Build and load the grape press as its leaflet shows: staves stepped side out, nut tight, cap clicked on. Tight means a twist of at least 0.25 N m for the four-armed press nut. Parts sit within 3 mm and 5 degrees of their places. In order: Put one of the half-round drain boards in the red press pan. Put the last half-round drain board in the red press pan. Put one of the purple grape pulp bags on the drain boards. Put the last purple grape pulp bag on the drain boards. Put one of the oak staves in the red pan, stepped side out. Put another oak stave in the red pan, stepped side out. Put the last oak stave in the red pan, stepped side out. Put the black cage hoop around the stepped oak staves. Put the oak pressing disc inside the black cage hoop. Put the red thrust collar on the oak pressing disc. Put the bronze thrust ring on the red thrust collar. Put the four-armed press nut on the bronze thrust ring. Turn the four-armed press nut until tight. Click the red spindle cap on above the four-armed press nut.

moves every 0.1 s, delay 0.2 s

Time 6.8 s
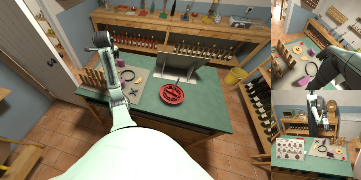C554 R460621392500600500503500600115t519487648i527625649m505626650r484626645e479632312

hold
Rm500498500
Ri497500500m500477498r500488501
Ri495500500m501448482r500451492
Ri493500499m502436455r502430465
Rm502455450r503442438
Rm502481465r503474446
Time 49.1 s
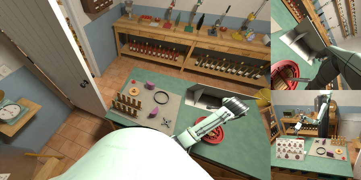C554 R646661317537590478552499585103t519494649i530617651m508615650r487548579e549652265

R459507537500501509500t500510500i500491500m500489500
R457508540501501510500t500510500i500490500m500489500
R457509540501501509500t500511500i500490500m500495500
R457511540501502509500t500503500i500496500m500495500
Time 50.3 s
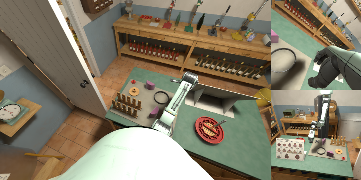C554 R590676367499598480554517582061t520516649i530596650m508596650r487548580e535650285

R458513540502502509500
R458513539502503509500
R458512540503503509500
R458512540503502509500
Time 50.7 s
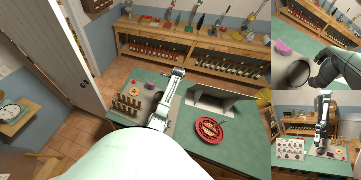C554 R571683385485597482554523581061t519516649i530596650m508597650r487548580e530646294

R459513539502503508500
R463513535502503507500
R470512529502502506500
R480512520502502504500
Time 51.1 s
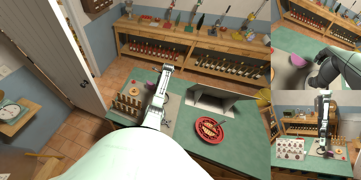C554 R552689403472595484554529579061t519516649i530596650m508597650r487548580e526640304

R492513509502501502500
R498510503
hold
hold
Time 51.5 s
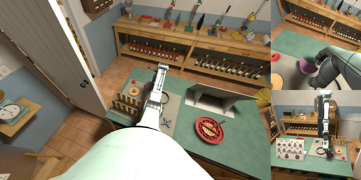C554 R544694410467593486554531578061t519516649i530596650m508597650r487548580e524635309

hold
hold
hold
hold
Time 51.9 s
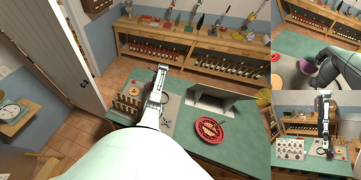C554 R544695410467593487554530578061t519516649i530596650m508597650r487548580e524635309

hold
R500506499
R500511499
R500514499
R501514500
R501514500
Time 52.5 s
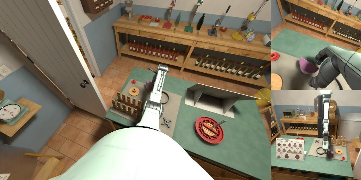C554 R544697410467593487554531578061t519516649i530596650m508597650r487548580e524636309

R500510500
R500505500
R499502500
hold
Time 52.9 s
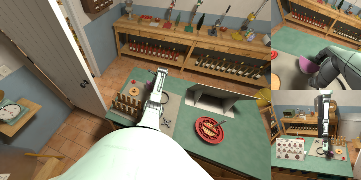C554 R545703410467593487554530578061t519516649i530596650m508597650r487548580e524635309

R500500500
Rt500502500i500498500m500498500
Rt500505500i500495500m500495500
hold
Rt500505500i500495500m500495500
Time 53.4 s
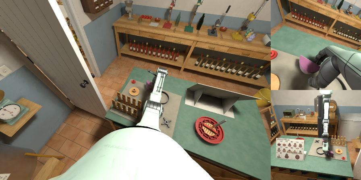C554 R545703410467593487554530578061t520516649i530595650m508596650r487548580e524635309

Rt500504500i500495500m500495500
Rt500504500i500495500m500495500
Rt500504500i500495500m500495500
Rt500505500i500495500m500495500
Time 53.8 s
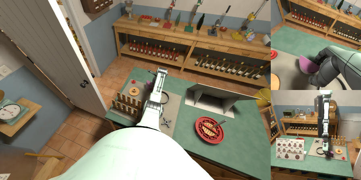C554 R545703410467593487554530578048t520522649i530589650m508589650r487548580e524635309

Rt500505500i500495500m500495500
Rt500505500i500495500m500495500
Rt500505500i500494500m500495500
Rt500501500i500499500m500499500
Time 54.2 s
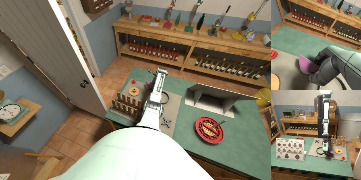C554 R545703410467593487554530578037t520527649i530583650m508583650r487548580e524635309

Rt501513497i500494498m500495498r500500498
Rt502525493i499489497m500490496r500500496
Rt503533489i498484495m500486494
Rt503530490r500500496
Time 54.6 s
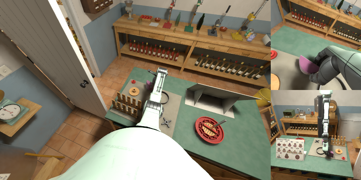C554 R545703410467593487554530578033t520529649i531581650m508581650r487548580e524635309

Rt502530490i498482494m499485494r500500497
Rr500500497
Rr500500497
R500498500i498482495r500501497
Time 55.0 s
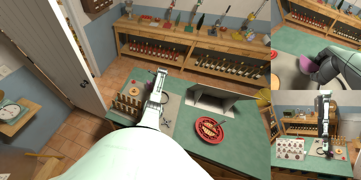C554 R545703410467593487554530578028t520533648i531580650m508580649r487548575e524635309

R500491500
R500483500t503530490r500501497
R500479500
R500480500
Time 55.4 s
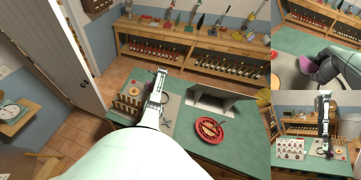C554 R545702410467593487554530578028t520533648i531580650m508579649r487549571e524636309

R500488500500500501500r500501498
hold
hold
hold
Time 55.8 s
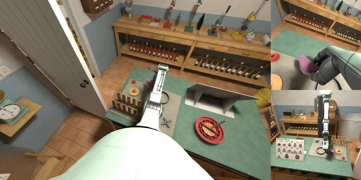C554 R545695410467593487554530578028t521533648i531580650m508579649r487550568e524636309

R505497496500504500500
R510495490501509500500
R517494484501515500500
R523493479500520500500
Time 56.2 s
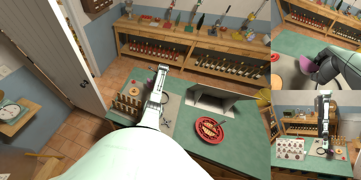C554 R545695409466593488556531577028t521533648i531580650m508579649r487551567e524636308

R528491475500524500500
R531491472500526500500
R531491470500527500500
R530492470499528500500
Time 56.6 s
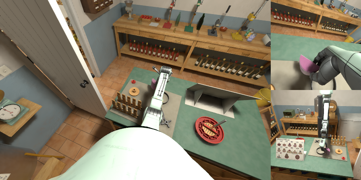C554 R555692401465594499576529558028t521533648i531580650m508579649r487551567e525643301

R530492471499528500500
R530493471499528500500
R530494470499528500500t501529490r500501500
R530494470499527499500
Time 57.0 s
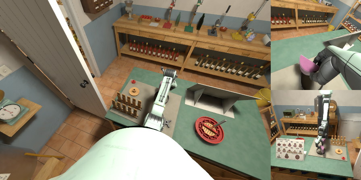C554 R568688389467593514593529522028t521533648i531580650m508579649r487551567e526648294

R530495470499527499500
R530496470499528499500
R530497471499528499500
R531498472500528500500
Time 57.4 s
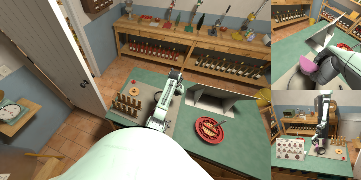C554 R582686376476594526594529481028t521533648i531580650m508579649r487551567e528649290

R531499472500528500500
R533500472499528499500
R534501473499528499500
R534502474500527499500
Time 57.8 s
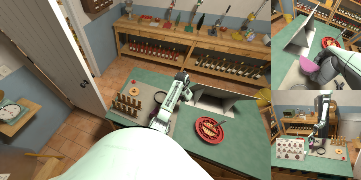C554 R596685364489594533577529444028t521533648i531580650m508579649r487552567e532649289

R534502474500527499500
R534501474500528498500
R533501474500528498500
R531500474499528499500
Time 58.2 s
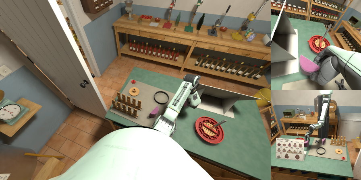C554 R612687352505594535548528417028t521533648i531580650m508579649r487552567e540645289

R530498474499528499500
R529497473499528498500
R528497472499527498500
R527496472499527499500
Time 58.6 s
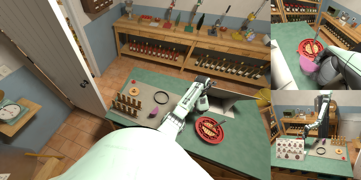C554 R627687340520594528508527404028t521533648i531580650m508579649r487552567e550638291

R525496472498527499500
R523496473498526500500
R519498476499522500500t500529491i498481494m500487495
R514500481499516499500
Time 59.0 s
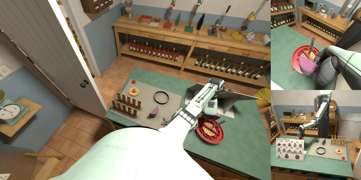C554 R639686328531594516469526409028t521533648i531580650m508579649r487552567e562627292

R505505486499509499500
R498507491500504500500
R497505496
hold
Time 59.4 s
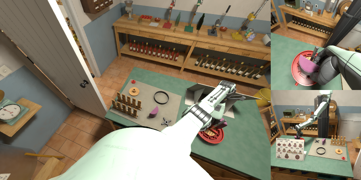C554 R645687318534594506446524419028t520533648i531580650m509579649r487552567e570618292

hold
hold
hold
hold
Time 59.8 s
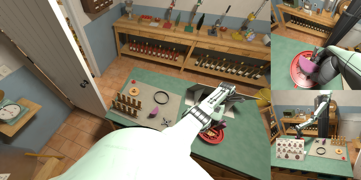C554 R645689317534594506445525420028t520532649i531580650m509579649r487552567e570619291

hold
R499499499499501499500
R498500498
R497500497500502500500
R497501496
R498502497500502499500
